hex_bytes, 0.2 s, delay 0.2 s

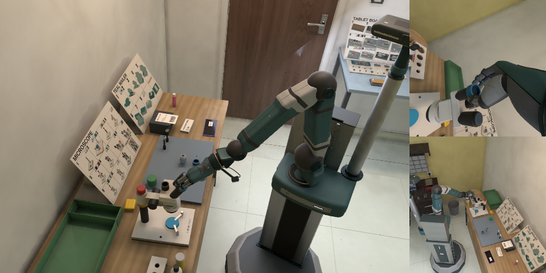R -39 1007 867, -55 82 15, -70 -35 -62, 26, tips 15 26 124, 24 67 125, 6 67 125. Base. Camera 1321, 2 66 75, 100 -4 0

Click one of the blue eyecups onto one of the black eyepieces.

7FA8067E7800800800E13800800800800800800800800800800800800
